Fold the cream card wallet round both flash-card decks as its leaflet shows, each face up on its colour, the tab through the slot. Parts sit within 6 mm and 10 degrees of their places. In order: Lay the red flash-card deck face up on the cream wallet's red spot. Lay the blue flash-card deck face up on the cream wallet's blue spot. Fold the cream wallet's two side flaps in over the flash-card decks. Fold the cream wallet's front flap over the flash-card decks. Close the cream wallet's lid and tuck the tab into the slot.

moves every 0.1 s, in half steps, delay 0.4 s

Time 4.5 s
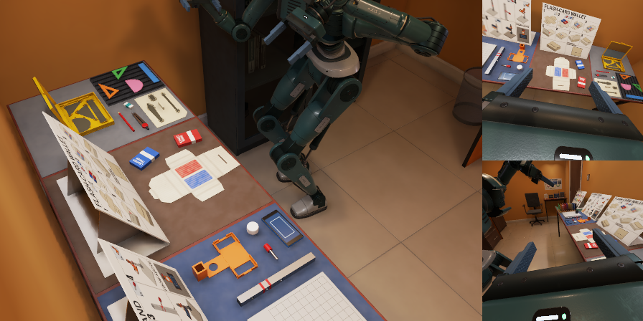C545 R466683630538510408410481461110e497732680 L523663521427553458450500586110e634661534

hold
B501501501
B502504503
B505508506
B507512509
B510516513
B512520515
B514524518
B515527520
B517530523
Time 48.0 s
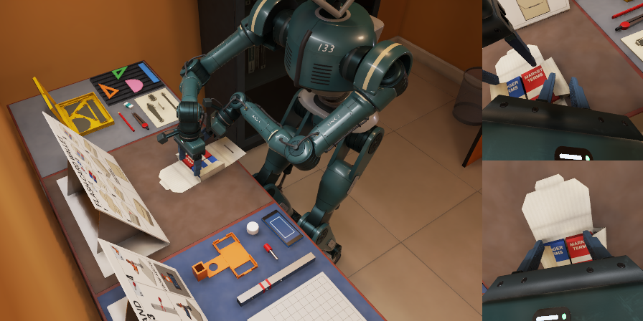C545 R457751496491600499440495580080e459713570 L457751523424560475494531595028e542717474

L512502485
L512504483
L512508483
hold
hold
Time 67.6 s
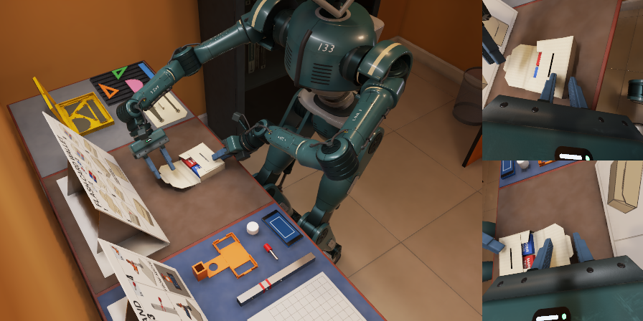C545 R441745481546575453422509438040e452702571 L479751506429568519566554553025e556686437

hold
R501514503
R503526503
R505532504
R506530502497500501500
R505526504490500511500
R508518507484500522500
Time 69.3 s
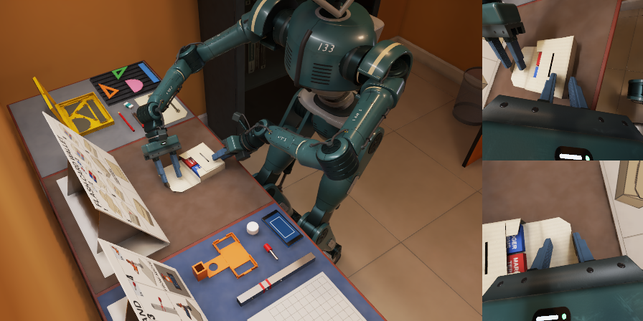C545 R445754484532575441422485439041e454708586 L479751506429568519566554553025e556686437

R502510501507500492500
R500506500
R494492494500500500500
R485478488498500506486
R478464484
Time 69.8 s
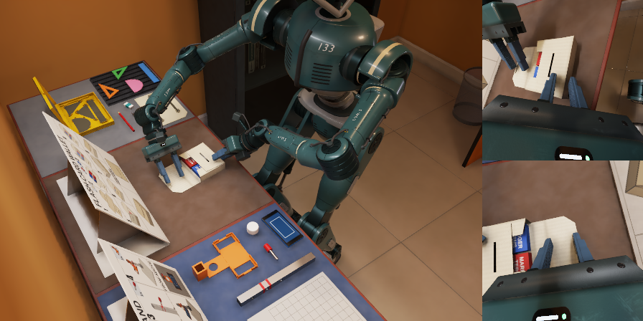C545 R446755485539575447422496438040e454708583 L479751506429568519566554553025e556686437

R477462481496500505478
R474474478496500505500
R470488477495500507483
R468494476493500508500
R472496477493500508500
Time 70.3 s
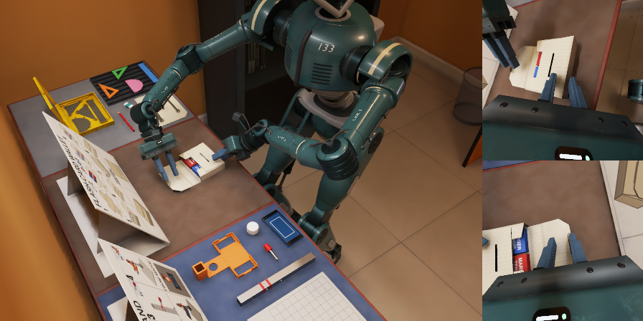C545 R443750483537575446422494438022e453706581 L479751506429568519566554553025e556686437

R481498487
hold
hold
hold
hold
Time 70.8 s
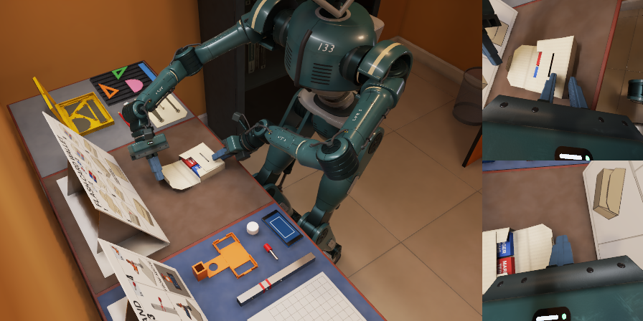C545 R436747477533575442423486438000e453704576 L479751506429568519566554553025e556686437

hold
hold
R498502499
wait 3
R503514503
R508526507
R509532510
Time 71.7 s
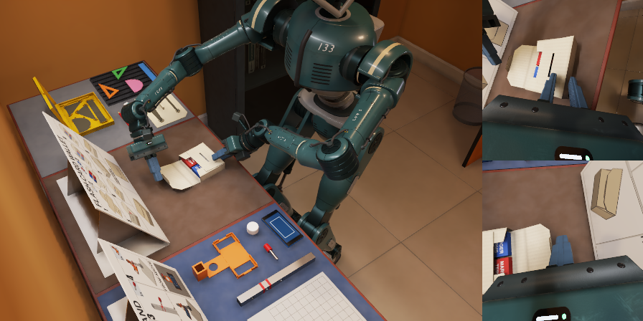C545 R436747477533575442423486438000e453704575 L479751506429568519566554553025e556686437

R509526510
R509520510
R509508510
R508494507504500495500
R508482507508500490500
R512468508510500489500
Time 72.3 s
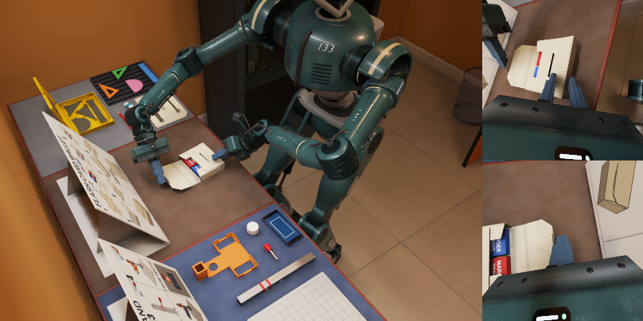C545 R438753479533575442423486438000e454707577 L479751506429568519566554553025e556686437

R516458510511500487500
R521456514508500488500
R526454518505500491500
R532458524504500495500
R535464527
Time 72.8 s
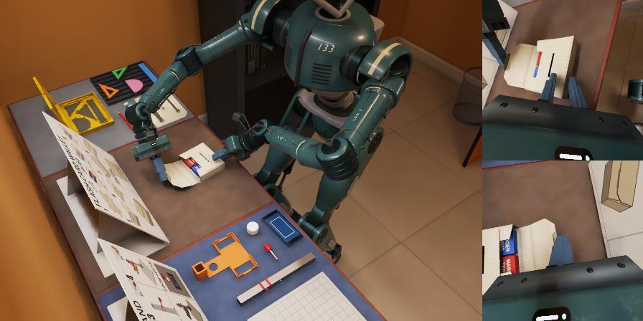C545 R439749480536575445422492438000e453705578 L479751506429568519566554553025e556686437

R540474531
R542482532
R539496529
R533510527499498497500
R533518527
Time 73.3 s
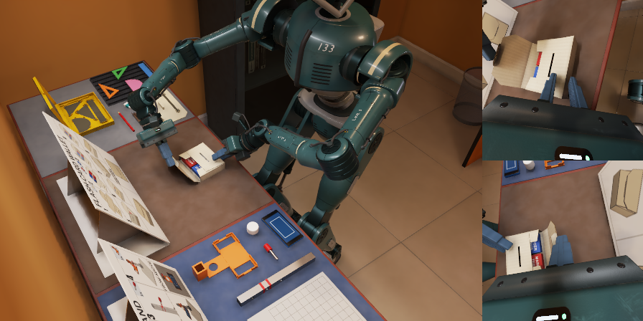C545 R448737486540576449421500438000e451701586 L479751506429568519566554553025e556686437

R536522530499500497500
R537528528
R532532524498500499500
R521530518
R511526510
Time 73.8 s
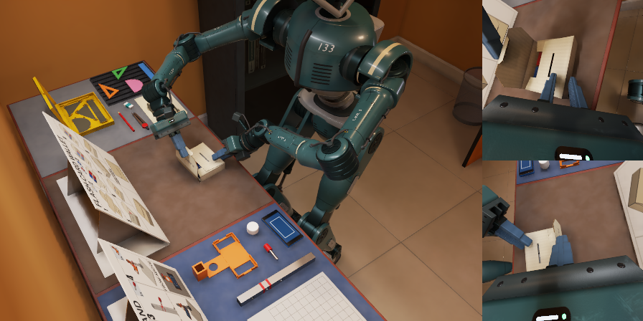C545 R456737493541575448422500438000e452702594 L479751506429568519566554553025e556686437

R501518503
R496514499
R495510496
hold
hold
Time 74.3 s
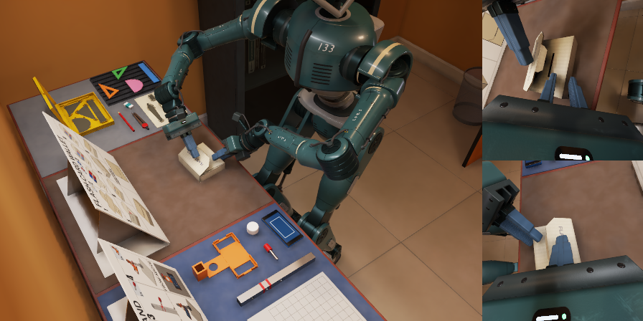C545 R463744499541574447421500438000e454704602 L479751506429568519566554553025e556686437

hold
hold
R498502499
R498504499
R498506499
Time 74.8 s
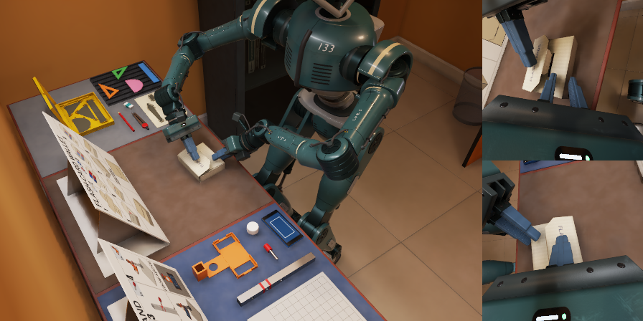C545 R463746499541574447421500438000e454705601 L479751506429568519566554553025e556686437

R500506500
R500506500
R500506500
R502508501
R502508501
R503508503
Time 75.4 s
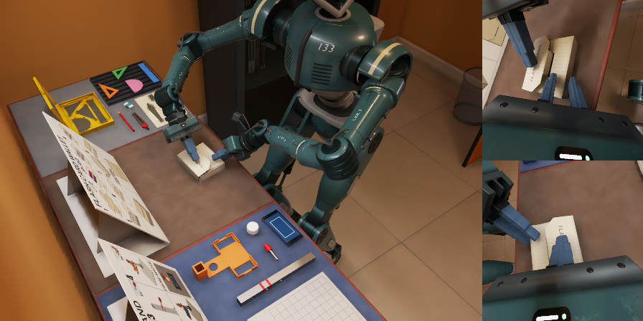C545 R463746499541574447421500438000e454705601 L479751506429568519566554553025e556686437

R503508503
R502508501
R500506500
hold
hold
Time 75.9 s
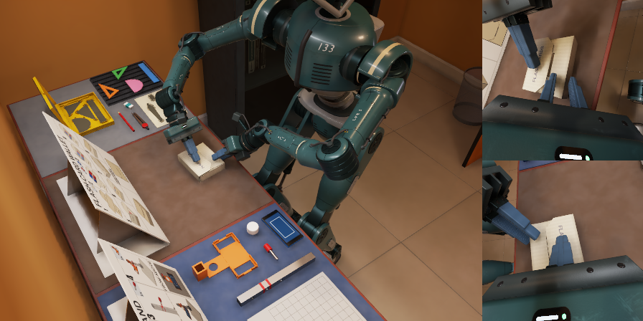C545 R464748499541574447421500438000e455705602 L479751506429568519566554553025e556686437

R499488504 L508492503499502497500
R496470511501500498516 L516476504499502497507
R485454531500500500500 L526456492505500493500e507440486
R478454556500500500533 L535448479512500485512e519406477
R470454572 L540446465516500480500
R470458578500500500533 L543446462516500478510
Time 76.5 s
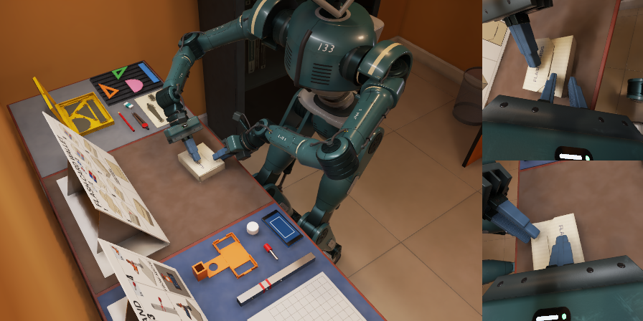C545 R463745500542574447421500438000e454704603 L480749506430569519567553552029e556683436

R470460577 L544446460517500476500
R470462572 L541444464518502479500
R481476546 L523464476513500488500
L509486493
R500500500
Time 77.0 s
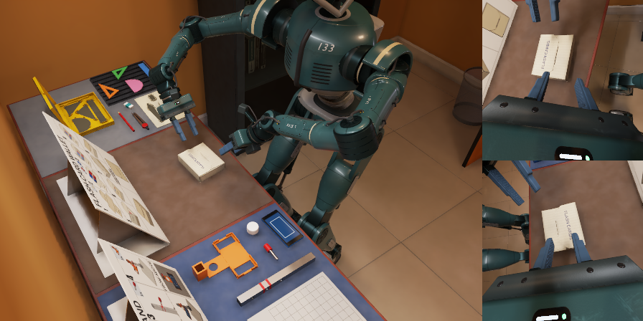C545 R457735516541574447421500438040e455696615 L490737499441576527573537557050e563664432

hold
hold
hold
hold
hold
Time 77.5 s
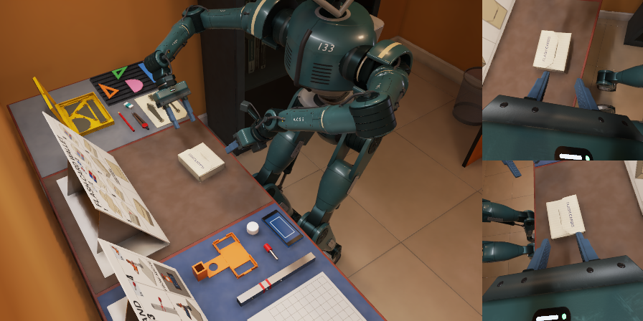C545 R454731524541574447421500438050e457690623 L494731495447578532576527559050e569648432

hold
hold
hold
hold
hold
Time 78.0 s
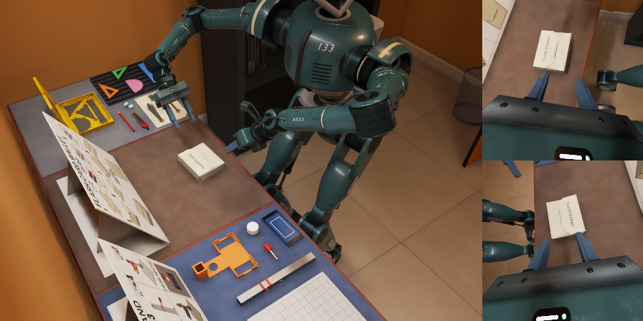C545 R454731524541574447421500438050e457690623 L494731495447578532576527559050e569648432

hold
hold
hold
hold
hold
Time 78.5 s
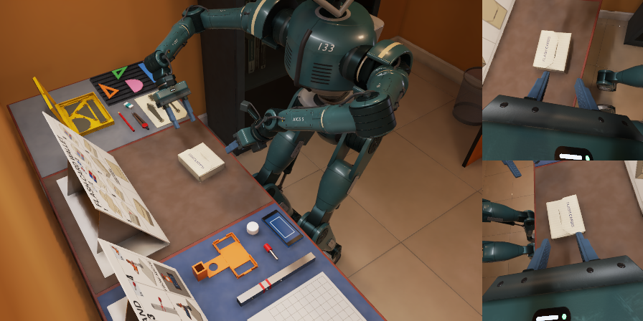C545 R454731524541574447421500438050e457690623 L494731495447578532576527559050e569648432

done
